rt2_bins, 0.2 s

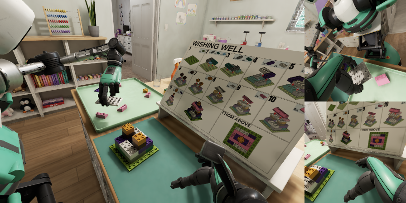R 462 -292 64, 0 70 -72, 100 0 0, 96, tips 15 -12 123, 21 106 124, 4 106 125, -13 107 122, -28 104 102. L 456 108 118, -3 1 -100, 77 64 -1, 59, tips 15 -10 125, 24 -84 126, 7 -84 126, -10 -42 56, -22 -42 51. Camera 222 -382 393, 63 62 -48, 72 -70 4

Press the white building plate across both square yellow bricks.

0 128 128 128 128 128 128 0 128 128 128 128 128 128 128 128 128 128 128 128 128 128 128 126 107 130 126 125 101 138 128 128 128 128 128 128 128 128 128 128 128 128 128 128 128
